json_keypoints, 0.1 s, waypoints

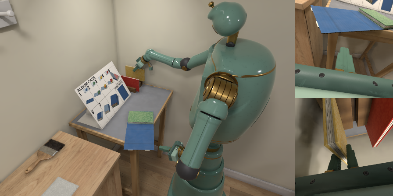R 676 -416 984, 65 -3 -76, 4 100 -1, 14. L 264 143 816, 94 -16 -31, -17 -99 1, 0. Base. Camera 83 887 1733, 28 -76 -59, -93 -36 1
{"right": {"points": [598.0, -412.5, 1075.2, 674.8, -433.3, 983.8, 676.3, -399.5, 983.6]}, "left": {"points": [151.5, 162.3, 853.7, 262.0, 132.8, 816.3, 265.4, 152.5, 816.1]}, "base": [0.0, 0.0, 0.000]}

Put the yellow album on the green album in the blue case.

{"right": {"points": [586.1, -397.6, 1122.2, 663.1, -411.0, 1030.6, 664.0, -391.0, 1030.5]}, "left": {"points": [151.2, 162.6, 853.7, 261.7, 133.0, 816.2, 265.2, 152.7, 816.1]}, "base": [0.2, -0.3, 0.000]}
